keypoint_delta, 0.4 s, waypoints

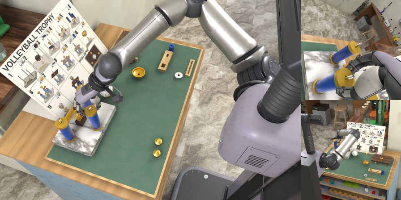R -204 709 444, 0 100 0, -96 0 -28, 32, tips 11 15 104, 19 60 105, 5 60 105, -9 36 47. Base. Camera 866, 0 83 56, 100 1 0

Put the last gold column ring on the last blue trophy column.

R500505500495500499504500501t500499500i500499500m500499500r500500500 B500500500
